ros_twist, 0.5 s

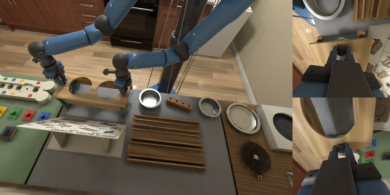R 594 -513 173, 0 0 -100, 96 27 0, 26. L 477 -166 172, 0 0 -100, 100 4 0, 27. Base. Camera 843 95 833, -49 -16 -86, -43 90 8

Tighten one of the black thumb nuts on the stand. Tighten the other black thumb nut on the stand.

right_twist: {linear: {x: -0.001, y: 0.000, z: -0.002}, angular: {x: 0.00, y: 0.00, z: -0.49}}
right_gripper: {position: 0.000}
left_twist: {linear: {x: 0.000, y: 0.000, z: -0.003}, angular: {x: 0.00, y: 0.00, z: -0.73}}
left_gripper: {position: 0.000}
cmd_vel: {linear: {x: 0.000, y: 0.000}, angular: {z: 0.000}}
